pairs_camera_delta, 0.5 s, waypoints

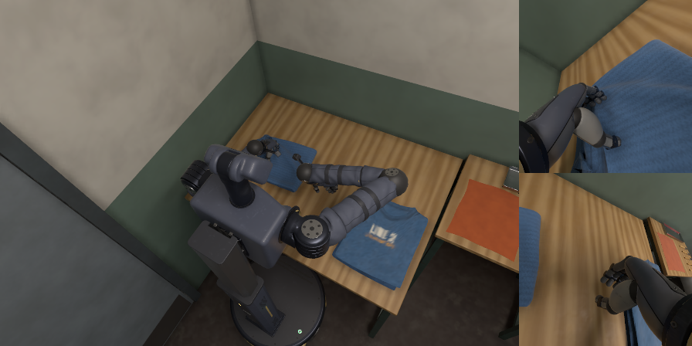R 268 66 1498, 4 60 80, 90 -37 24, 26, tips 15 26 124, 21 67 126, 5 68 125, -13 68 121, -28 70 109. L 67 -85 1745, 16 54 83, -41 80 -44, 80, tips 15 1 124, 21 -94 125, 4 -94 125, -12 -95 122, -27 -96 107. Base. Camera 2243, -16 -54 -83

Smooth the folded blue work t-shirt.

R: position x=+0 y=+0 z=+0 grip=-1 thumb thumb_x=+0 thumb_y=-1 thumb_z=+0 index index_x=+0 index_y=+1 index_z=+0 middle middle_x=+0 middle_y=+1 middle_z=+0 little little_x=+0 little_y=+0 little_z=+0 | L: position x=-13 y=-4 z=+9 thumb thumb_x=+0 thumb_y=+0 thumb_z=+0 index index_x=+0 index_y=+0 index_z=+0 middle middle_x=+0 middle_y=+0 middle_z=+0 ring ring_x=+0 ring_y=+1 ring_z=+0 little little_x=+0 little_y=+0 little_z=+0 | base forward=+0 left=+0 turn_left=+0.0
